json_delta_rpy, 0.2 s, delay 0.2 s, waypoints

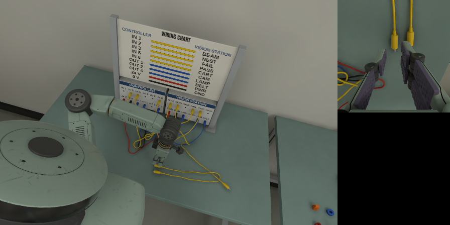R 533 -157 66, 0 12 -99, -100 -1 0, 24. Base. Camera -32 -233 1041, 66 8 -75, 24 -96 12

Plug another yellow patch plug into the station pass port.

{"arm": {"position": {"x": 0.7, "y": -7.9, "z": -13.5}, "rotation": {"roll": 0.0, "pitch": 0.2, "yaw": -0.1}}, "base": {"forward": 0.0, "left": -0.4, "turn_left": 0.0}}
